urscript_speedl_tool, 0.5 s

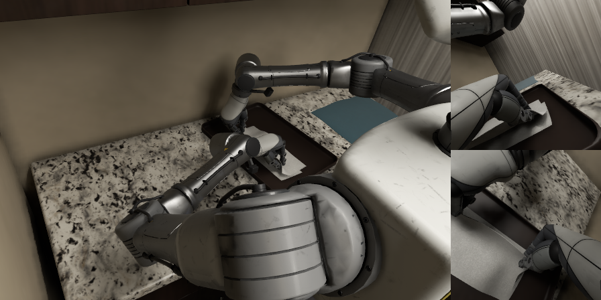R 137 727 943, 36 87 33, -68 48 -56, 0, tips 18 47 135, 17 61 137, 7 48 68, -11 47 60. L 260 727 791, 52 84 16, -67 51 -55, 0, tips 17 -41 136, 18 -55 136, 7 -48 68, -11 -47 60. Camera 766, 8 66 75, 99 -11 0

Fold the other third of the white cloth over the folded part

speedl(in_tool([0.002, -0.003, -0.006, 0.00, 0.00, 0.00]), a=5) # right
rq_move(254) # right
set_thumb([-0.006, -0.051, 0.018]) # right
set_index([-0.007, 0.048, 0.020]) # right
set_middle([0.000, -0.003, 0.018]) # right
set_ring([0.000, -0.003, 0.017]) # right
speedl(in_tool([0.001, -0.005, -0.003, 0.00, 0.00, 0.00]), a=5) # left
rq_move(255) # left
set_thumb([-0.006, 0.047, 0.016]) # left
set_index([-0.009, -0.048, 0.018]) # left
set_middle([0.000, 0.000, 0.019]) # left
set_ring([0.000, 0.003, 0.016]) # left
